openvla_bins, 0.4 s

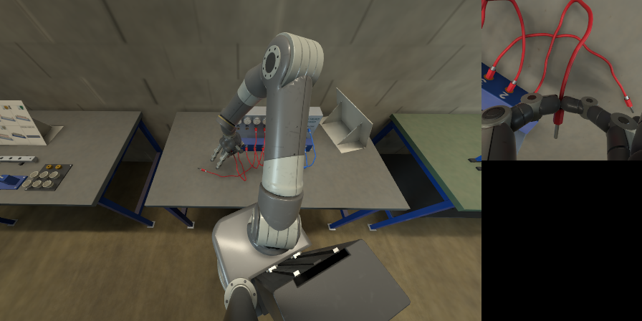R -48 -39 942, 3 49 87, -83 50 -25, 0, tips 0 -14 158, 30 117 163, 0 9 161, -30 117 163. Base. Head -24 56. Camera 1698, 0 -55 -83

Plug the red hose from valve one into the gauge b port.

174 82 146 134 174 190 0 128 130 126 128 126 129 128 125 126 128 126 130 128 128 128 128 128
